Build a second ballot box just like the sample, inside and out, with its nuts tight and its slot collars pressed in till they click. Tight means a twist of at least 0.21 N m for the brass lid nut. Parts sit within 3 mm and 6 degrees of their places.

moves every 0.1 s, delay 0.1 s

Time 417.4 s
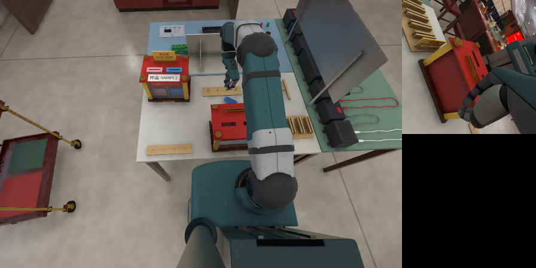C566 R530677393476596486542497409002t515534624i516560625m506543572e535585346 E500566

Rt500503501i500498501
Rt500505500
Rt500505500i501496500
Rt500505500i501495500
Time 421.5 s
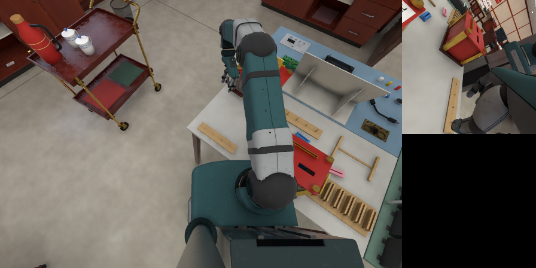C566 R531670393476596486541497409033t515514625i515580626m506544575e536581345 E500566

R541493501500510499500
R551498499500513499500
R554499497501513499500
R554500494501514498500
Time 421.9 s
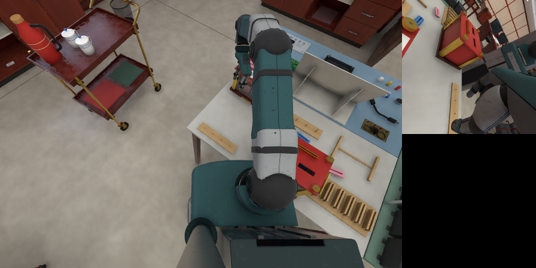C566 R549667393475596490526497404033t515514625i515580626m506544575e548579344 E500566

R553500491500514498500
R552500489500513498500
R551500488500513498500
R550499485500514498500
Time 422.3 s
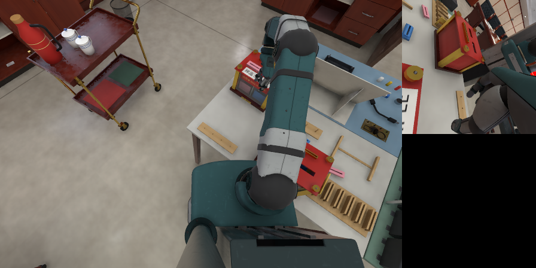C566 R574667389476597496506497400033t515514625i515580626m506544575e563578341 E500566

R549500482500514498500
R549500480500513498500
R548500478499513499500
R546500475499514498500
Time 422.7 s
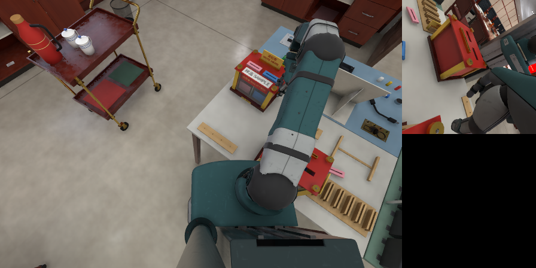C566 R597667381478597501485497401033t515514625i515580626m506544575e577578336 E500566

R545500473500514498500
R544499471500513498500
R542500469499513499500
R541500468499514498500
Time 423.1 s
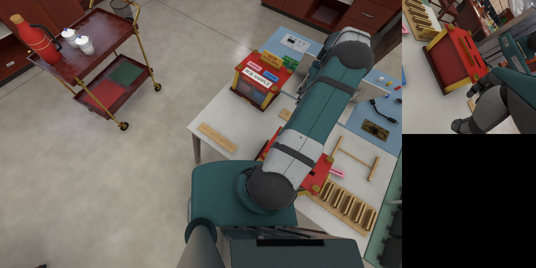C566 R617667369480598505464497407033t515514625i515580626m506544575e589577328 E500566

R539501466499514498500
R537503464499513499500
R534508463499513499500
R528522468499511498500
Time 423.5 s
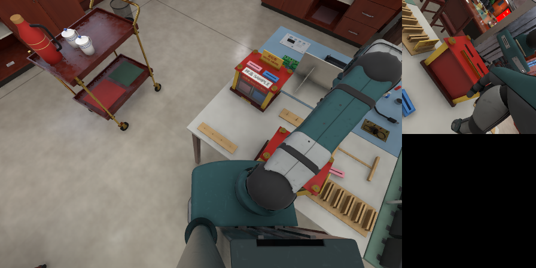C566 R635668353483598508446497416033t515514625i515580626m506544575e600578318 E500566

R521535474499509499500
R512545485500505499500
R505552495500502499500
R500555500
